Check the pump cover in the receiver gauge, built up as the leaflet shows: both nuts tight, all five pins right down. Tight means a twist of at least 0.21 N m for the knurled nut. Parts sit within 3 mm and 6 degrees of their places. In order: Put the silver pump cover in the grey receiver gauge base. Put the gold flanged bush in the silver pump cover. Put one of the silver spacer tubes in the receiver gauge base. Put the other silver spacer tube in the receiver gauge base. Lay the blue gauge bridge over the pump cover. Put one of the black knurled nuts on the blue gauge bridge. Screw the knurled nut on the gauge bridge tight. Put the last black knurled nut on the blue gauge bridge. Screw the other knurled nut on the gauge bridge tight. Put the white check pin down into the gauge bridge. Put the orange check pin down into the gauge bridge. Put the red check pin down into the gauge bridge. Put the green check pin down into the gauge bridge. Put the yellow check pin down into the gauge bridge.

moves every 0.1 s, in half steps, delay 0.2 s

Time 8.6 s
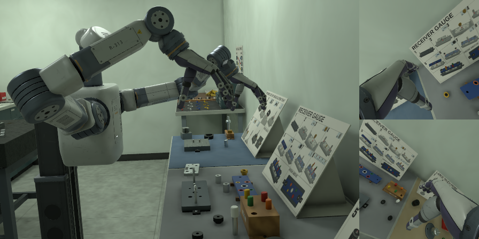C509 R514530486500600500600500498096t515488623i521606624m504606625r487607622l472604602e420518462 L564551614500600500400500502096t515512623i521394624m504394625r487393622l472396602e507536684

hold
B500495500
B500484500
B500469500
B500455500
B501446499
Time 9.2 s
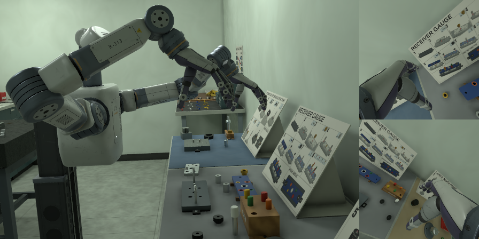C509 R514529484500600499600500498096t515488623i521606624m504606625r487607622l472604602e420518459 L564552611500600499400500502096t515512623i521394624m504394625r487393622l472396602e506536682

B501442499
B500445499
B500452500
B500464500
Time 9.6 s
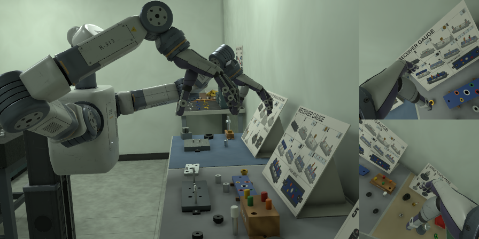C509 R514530458500600500600500498096t515488623i521606624m504606625r487607622l472604602e420518438 L564552586500600500400500502096t515512623i521394624m504394625r487393622l472396602e506536660

B500479500
hold
hold
hold
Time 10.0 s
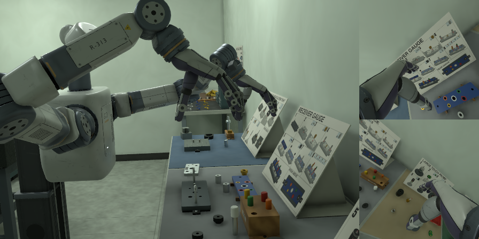C509 R513530444500600501600500498096t515488623i521606624m504606625r487607622l472604602e419518421 L563551572500600501400500502096t515512623i521394624m504394625r487393622l472396602e506536643

hold
hold
hold
hold
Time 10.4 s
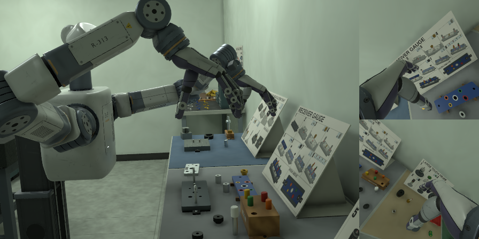C509 R513529446500600500600500498096t515488623i521606624m504606625r487607622l472604602e419518422 L563551574500600500400500502096t515512623i521394624m504394625r487393622l472396602e506536644

hold
hold
hold
hold
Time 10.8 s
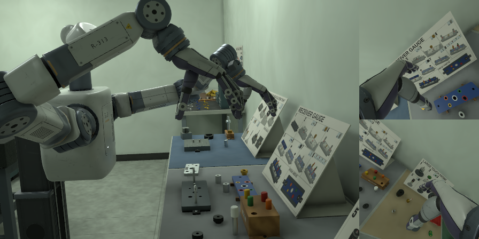C509 R514529446500600500600500498096t515488623i521606624m504606625r487607622l472604602e419518421 L563552573500600500400500502096t515512623i521394624m504394625r487393622l472396602e506536643

hold
Re501500496 Le499496502
hold
R500502500e502500494 L500502500e499494504
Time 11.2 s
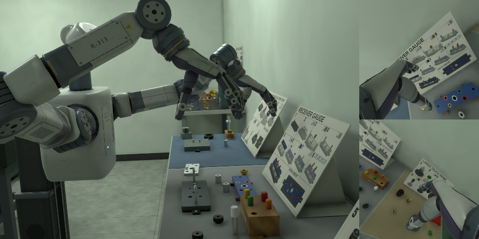C509 R514530445500600500600500498096t515488623i521606624m504606625r487607622l472604602e419518421 L563551573500600500400500502096t515512623i521394624m504394625r487393622l472396602e506536643

Re502502494 Le499494504
Re502502494 Le499492504
Re502502494 Le499494504
Re504502495 Le499490504
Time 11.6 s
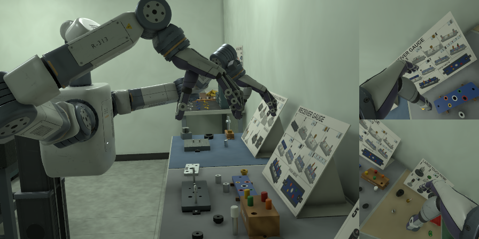C509 R514530445500600500600500498096t515488623i521606624m504606625r487607622l472604602e420518420 L563552573500600500400500502096t515512623i521394624m504394625r487393622l472396602e506535644

Re504504493 Le499490504
Re507506491 Le499490504
Re509510492 Le498488506
Re511516491 Le498488506
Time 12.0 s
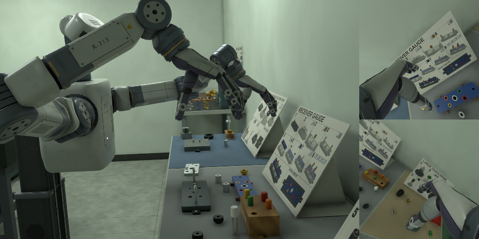C509 R514530445500600500600500498096t515488623i521606624m504606625r487607622l472604602e420518419 L564552573500600500400500502096t515512623i521394624m504394625r487393622l472396602e506533645

R500502500e517524492 Le498488506
R499500498e531544492 Le498486506
R500502500e547564497 Le498486506
Re553564503 Le498484506
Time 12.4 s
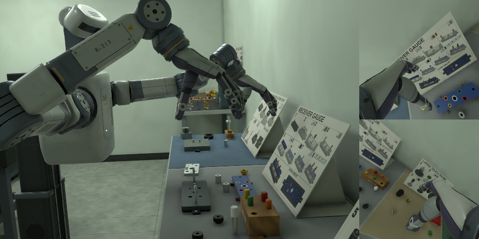C509 R513530445500600500600500498096t515488623i521606624m504606625r487607622l472604602e423522417 L563552573500600500400500502096t515512623i521394624m504394625r487393622l472396602e506530646

Re543548508 Le498484506
Re523528508 Le499486504
Re512514508 Le497484503
Re508510509 Le497484503
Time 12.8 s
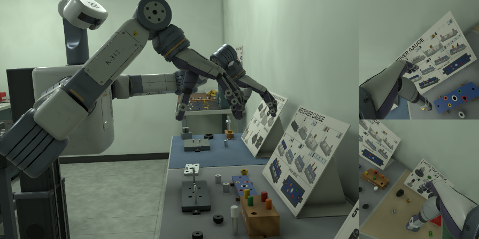C509 R514530445500600500600500498096t515488623i521606624m504606625r487607622l472604602e433535417 L564552573500600500400500502096t515512623i521394624m504394625r487393622l472396602e505527647

Re504506509 Le497484503
Re502504509 Le497484503
Re501504511 Le497484503
Re499502510 Le497484503
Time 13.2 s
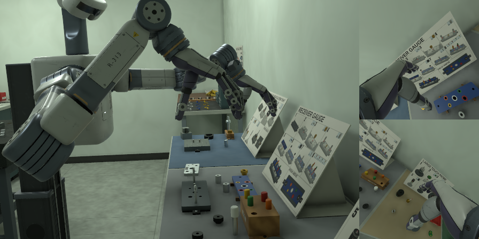C509 R514530445500600500600500498096t515488623i521606624m504606625r487607622l472604602e435537419 L563552573500600500400500502096t515512623i521394624m504394625r487393622l472396602e505523648

Re497500510 Le497484503
Re497500510 Le497486503
Re495498509 Le497484503
Re495496509 Le498484501
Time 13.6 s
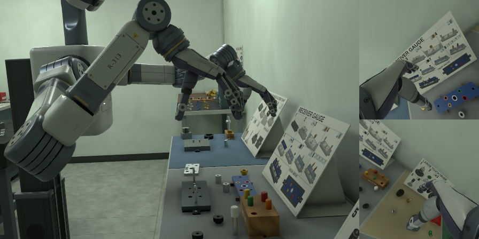C509 R513530445500600500600500498096t515488623i521606624m504606625r487607622l472604602e435538422 L563552573500600500400500502096t515512623i521394624m504394625r487393622l472396602e504520648

Re495498509 Le498486501
Re493496509 Le498486501
Re493496509 Le498488501
Re493496509 Le498490501
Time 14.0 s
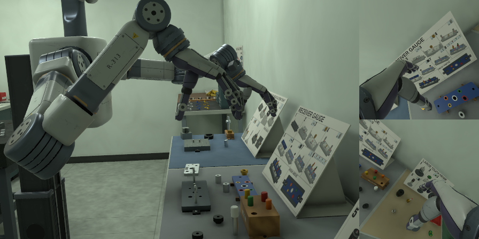C509 R514530445500600500600500498096t515488623i521606624m504606625r487607622l472604602e434538424 L563552573500600500400500502096t515512623i521394624m504394625r487393622l472396602e504517649

Re496496507 Le498490501
Re496496507 L500498500e498490501
R500498500 Le498494499
hold
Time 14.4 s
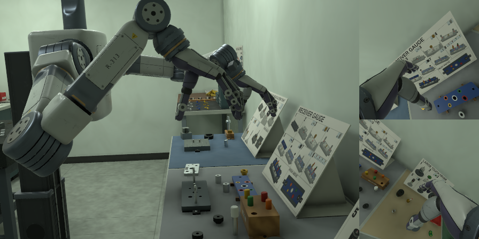C509 R514530445500600500600500498096t515488623i521606624m504606625r487607622l472604602e432537425 L563552573500600500400500502096t515512623i521394624m504394625r487393622l472396602e503514649

Re497496503 Le500492500
hold
Re497496503 Le500492500
hold
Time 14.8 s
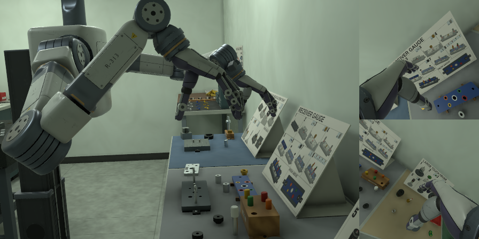C509 R514530445500600500600500498096t515488623i521606624m504606625r487607622l472604602e432536426 L563551573500600500400500502096t515512623i521394624m504394625r487393622l472396602e503513649

hold
hold
hold
hold
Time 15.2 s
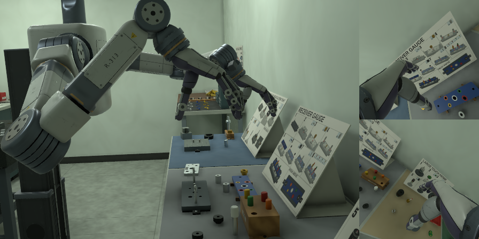C509 R514530445500600500600500498096t515488623i521606624m504606625r487607622l472604602e431536427 L563552573500600500400500502096t515512623i521394624m504394625r487393622l472396602e503512649

Lr500504501
Li501500500m501500500r500524499l501512505
Li502500500m502500500r501557481l504543504
Li502500500r502558455l507562480
Lr503535451l505547455
Lr501509469l502519458
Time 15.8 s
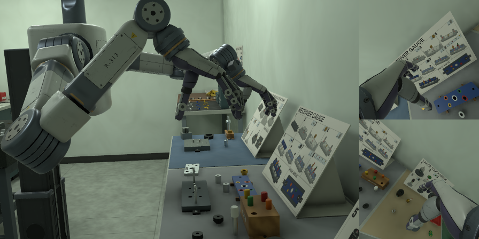C509 R513530445500600500600500498096t515488623i521606624m504606625r487607622l472604602e431536427 L563552573500600500400500502096t515512623i522395624m505394625r487426619l473415609e503512649

Ll500501480
Lr500500495l501499493
Lr500499497l500499497
Rr500497501 Lr500500498l501500498
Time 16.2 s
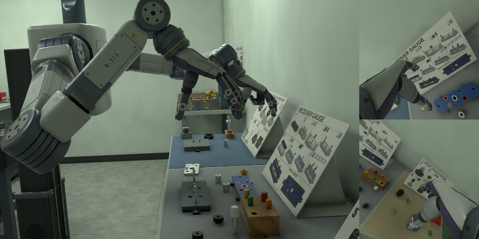C509 R514530445500600500600500498096t515488623i521606624m504606625r487607622l472604602e431536427 L563552573500600500400500502096t515512623i523394624m506394625r490460570l478462563e503512649

Ri501500500m501500500r500476499l501488505 Lr500500499
Ri502500500m502500500r501442481l504457504
Ri502500500r502442455l507438480
Rr502465452l505453456
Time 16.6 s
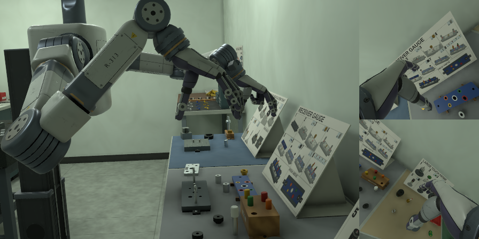C509 R514530445500600500600500498096t515488623i521606624m504606625r487598623l472601604e431536427 L563552573500600500400500502096t515512623i523394624m506394625r490460566l479461560e503512649

Rr501491470l502481458
Rl500500478
Rl500501493
Rr501500498l501500498 L494502507t500492501i500511501m500508500
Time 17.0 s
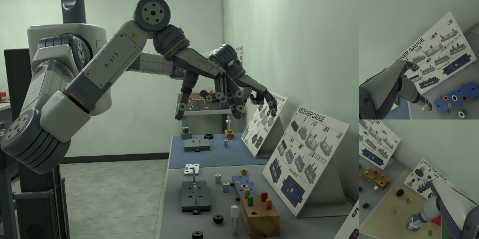C509 R513530445500600500600500498096t515488623i523606624m506606625r489539573l478538567e431536427 L563552573500600500400500502096t515512623i523394624m506394625r490460566l479461560e503512649

Rr501500498l501500499 L478512525t500488501i500513501m500512500
Rr500500498 L460522545500502500500t500493501i501506500m500512500
Rr500500498l500500499 L445530561t500495500i501503500m500505500
L436536571500502500500t500494500i500503500
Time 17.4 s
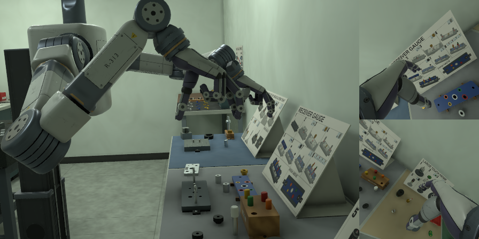C509 R514530445500600500600500498096t515488623i523606624m506606625r490539569l479539560e431536427 L561553575500600500400500502086t515505624i523405626m506401625r490460566l479461560e501513652

L433540575t500499500i500501500m500501500
Rr500501499 L434540573499502502500t500499500i500501500e432506578
L436540571499502502500i500499500e430498572
L436544573500502500500e424494570
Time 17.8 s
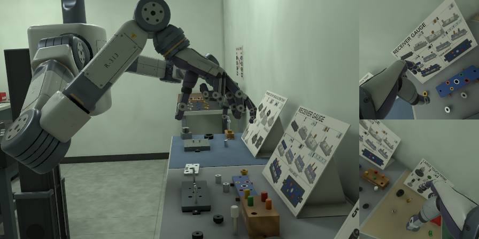C509 R514530446500600500600500498096t515488623i523606624m506606625r490539567l479539560e431536427 L548560590501600500400501504076t515498624i524408625m506407625r490460566l479461560e490516667

L436546573500502500500e419496564
L436548571
L437550569499502502500
L437554567499504502500
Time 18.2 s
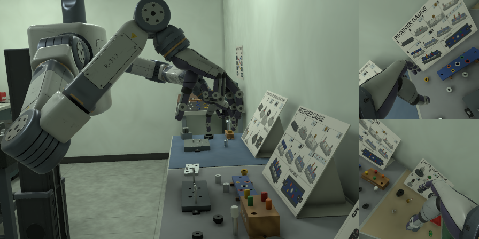C509 R514530445500600500600500498096t515488623i523606624m506606625r490540566l479539559e431536427 L535569605501600500400501505076t515498624i524407625m506408625r490460566l479461560e474516682

L440556566
L442562565502502501500
L446566559
L451574555500502500500
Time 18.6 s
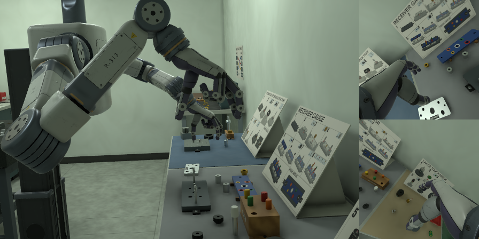C509 R514530445500600500600500498096t515488623i523606624m506606625r490540566l479539559e431536427 L521581620500600500400500507076t515498624i524407625m506408625r490460566l479461560e455513692

L460584547
L469586535500502500500i500501500
L482570520500502500500
L494546507
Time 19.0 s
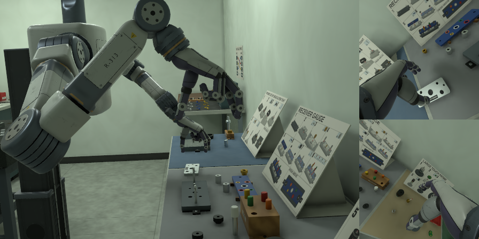C509 R513530445500600500600500498096t515488623i523606624m506606625r490540566l479539559e431536427 L510596631500600500400500508076t515498624i524407625m506408625r490460566l479461560e444511696

L500524500
L500510500
hold
L500500500
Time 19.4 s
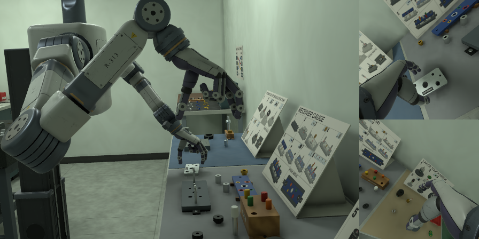C509 R514530445500600500600500498096t515488623i523606624m506606625r490540566l479539559e431536427 L508608634500600500400500509076t515498624i524408625m506408625r490460566l479461560e444515695

hold
hold
L501514498t500495500i500505500m500505500
L501528498
L500530500t500499500i500501500m501500500e512514493
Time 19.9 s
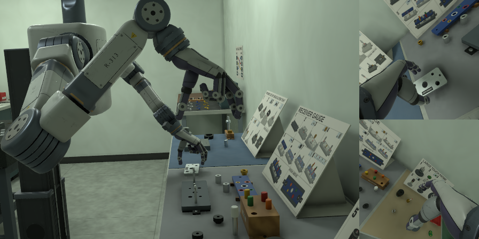C509 R514530445500600500600500498096t515488623i523606624m506606625r490540566l479539559e431536427 L508608634500600500400500509076t515498624i524408625m506408625r490460566l479461560e445515695

L500520500t500491500i500504500m500504500r500499499l500499499e512506495
L500512500t499500500i500501500m500501500r500499500l500499500
L500508500t500492500i500505500m500505500r500500499l500500499
Lt500503500i500499500m501500500r500500501l500500501
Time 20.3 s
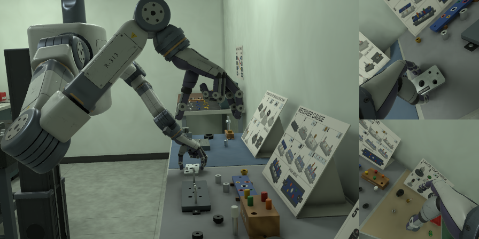C509 R514530445500600500600500498096t515488623i523606624m506606625r490540566l479539559e431536427 L508613634500600500400500509066t515493625i524412625m506411625r490460566l479461559e447517694

Lm500499500
hold
hold
Lt500496500i500505500m500505500r500500499
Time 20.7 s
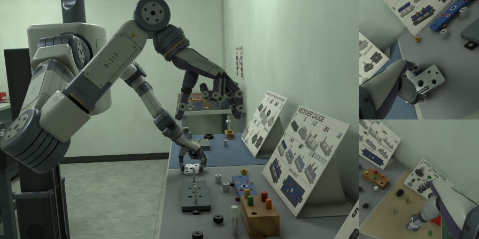C509 R513530445500600500600500498096t515488623i523606624m506606625r490540566l479539559e431536427 L508614634500600500400500509063t515492625i524414625m507414625r490460566l479461560e447518694

L500498500
Lt500496500i500505500m500505500
Lt500496500i500505500m500505500
Li500505500m500505500
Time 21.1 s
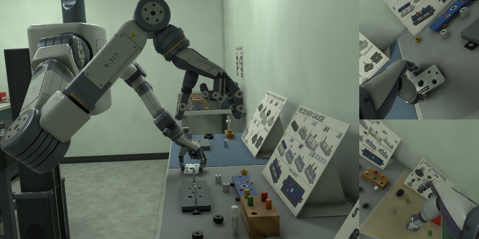C509 R513530445500600500600500498096t515488623i523606624m506606625r490540566l479539559e431536427 L508614634500600500400500509057t515490625i524418625m506417625r490460566l479461560e447518694

Lt500495500i500502500m500502500l500500499
Lt501483498i499506499m500506498r500500498l500500498
L498500499t502472495i499512498m500511497r500500497l501500497
Lt502471494i499513498m500513496r500500497
L500494500t502470494i499516498m499516496r500500497l501499497
L500484500r500500497
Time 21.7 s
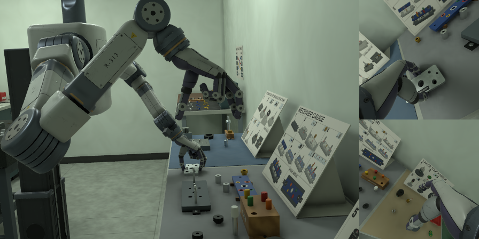C509 R513530445500600500600500498096t515488623i523606624m506606625r490540566l479539559e431536427 L508614634500600500400500509053t515488624i524420625m506420625r490460564l479461558e447518694

L500464500r500500497l500500498
L501444496r500500497l500500498
L502420486500498500500
L501406467r500499497l500499498
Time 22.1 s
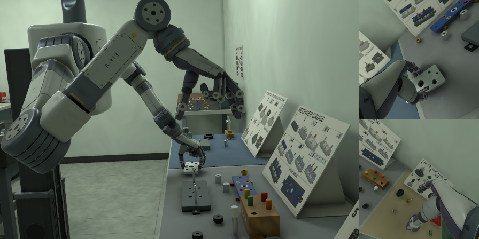C509 R514530446500600500600500498096t515488623i523606624m506606625r490540566l479539559e431536427 L508611634500600500400500509052t515488625i524420625m506420625r490460560l479460555e446516695

L499416437500498500500
L500438413500498500500
L501464394500496500500r500499499l500499498
L501482388e590568447
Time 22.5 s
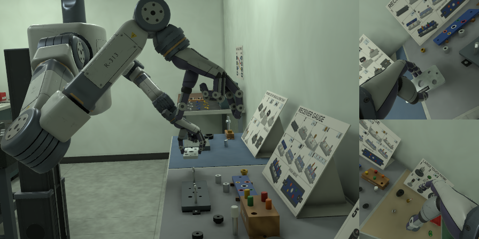C509 R513529446500600500600500498096t515488623i523606624m506606625r490540566l479539559e431536427 L508593627500600500400500508052t515488625i524420625m506420625r490459557l478459552e446512696

L501494386500498500500e596570434
L501498386500498500500r499498499e592574418
L499500385e584572408
L499498387500498500500e577564397
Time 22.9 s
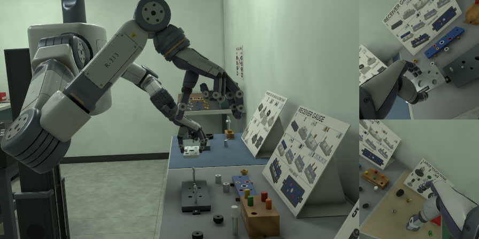C509 R514530446500600500600500498096t515488623i523606624m506606625r490540566l479539559e431536427 L508588604500600500400500505052t515488625i524420625m506420625r490458556l478458551e463525685

L499498387500496500500e570558391
L499500385e562552385
L501504388500498500500e550546383
L500512396500498500500e535538391
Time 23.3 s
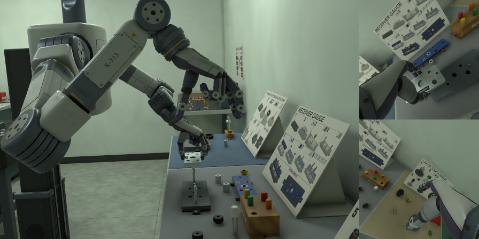C509 R514530446500600500600500498096t515488623i523606624m506606625r490540566l479539559e431536427 L508588579500600500400500503052t515488625i524420625m506420625r490457556l478458551e480539664

L499544431500498500500e509532430
L498572470e488530470
L497570497e480524496
L499550504e485514502
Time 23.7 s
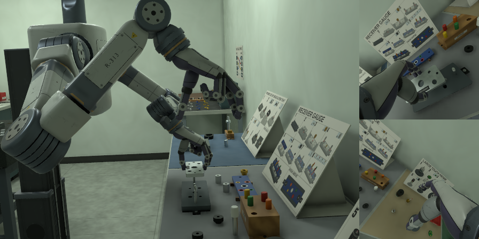C509 R514530445500600500600500498096t515488623i523606624m506606625r490540566l479539559e431536427 L509593558500600500400500502052t515488625i524420625m506420625r490457556l478458551e488548642

L501528502e493506502
L500512500
hold
hold
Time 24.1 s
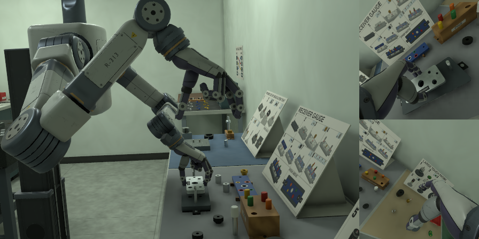C509 R514529446500600500600500498096t515488623i523606624m506606625r490540566l479539559e431536427 L509604558500600500400500502052t515488625i524420625m506420625r490457556l478458551e485552642

hold
L499500502
hold
hold
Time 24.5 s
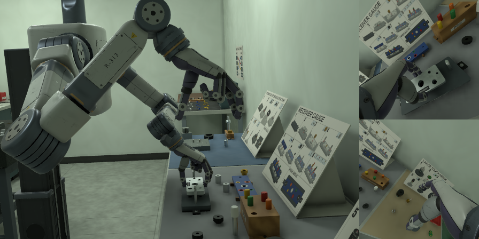C509 R514530445500600500600500498096t515488623i523606624m506606625r490540566l479539559e431536427 L508605557500600500400500502052t515488625i524420625m506420625r490457556l478458551e485552642

L500502500
L499504502498500501500
L499506502
L500504500
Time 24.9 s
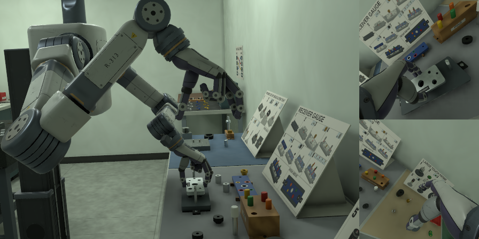C509 R514530445500600500600500498096t515488623i523606624m506606625r490540566l479539559e431536427 L509605558500600500400500502052t515488625i524420625m506420625r490457556l478458551e484552642

L498504499
L498504499
L500506500t501470494m500515497
L500506500
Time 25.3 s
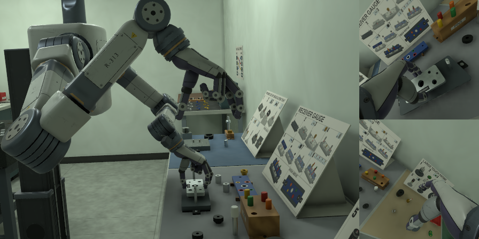C509 R514530446500600500600500498096t515488623i523606624m506606625r490540566l479539559e431536427 L508606558499600499400499502052t515488625i524420625m506420625r490457556l478458551e484552642

L500506500
L500506500
L500506500
L500506500
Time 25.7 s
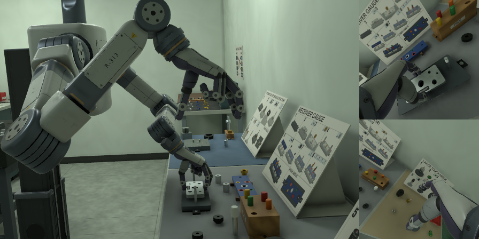C509 R514530445500600500600500498096t515488623i523606624m506606625r490540566l479539559e431536427 L508608558499600499400499502052t515488625i524421625m506420626r490457556l478458551e483553642

hold
hold
Lt500484498i499508499m500508498
L500500500t500501500i500501500m500501500
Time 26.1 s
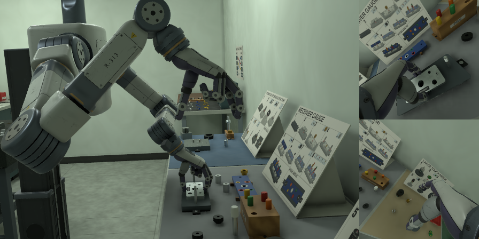C509 R513530445500600500600500498096t515488623i523606624m506606625r490540566l479539559e431536427 L508609558500600499400500502053t515488625i524420625m506420625r490457556l478458551e483553642

L500498500t500502500i500498500m500498500
Lt500504500i500496500m500496500
Lt500507500i500491500m500491500r500501502l500501501
Lt500506500i500493500r501504504l501503503
Lt500502500m500496500r500501505l500501504
Lr500501503l500501503
